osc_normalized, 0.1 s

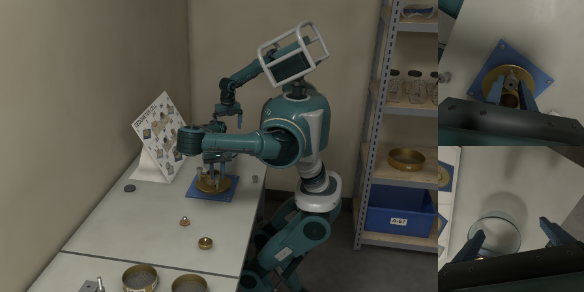R 369 -235 141, 0 0 -100, -75 -66 0, 110. L 308 114 87, 0 0 -100, 87 49 0, 30. Base. Camera -175 1576 989, 28 -85 -45, -95 -30 -1

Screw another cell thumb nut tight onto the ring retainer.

[0.000, 0.000, 0.000, 0.000, 0.000, 0.000, -1.00, 0.000, 0.000, 0.000, 0.004, 0.002, 0.328, 0.30, 0.000, 0.000, 0.000]
